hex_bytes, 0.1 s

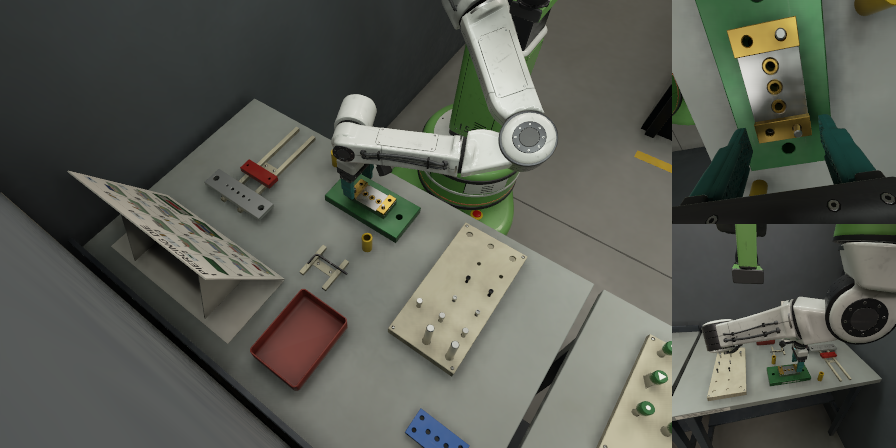R -2 922 694, 0 100 0, -61 0 -79, 66. Base. Camera 993, -5 85 53, 100 6 0

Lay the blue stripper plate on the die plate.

8027FC7BA8008008004D5800800800
